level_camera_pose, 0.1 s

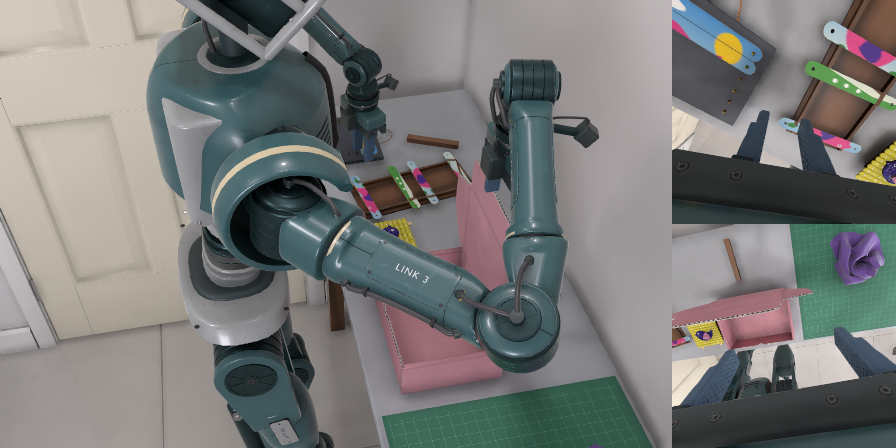R 217 754 801, 0 100 0, 23 0 -97, 110. L 25 1064 1333, 0 100 0, 50 0 -87, 34. Base. Camera 1141, -2 69 72, 100 3 0
R554689450500600500523500403110 L506766583500600500550500413034 B500500500

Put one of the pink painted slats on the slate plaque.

L507766579500600500564500423034
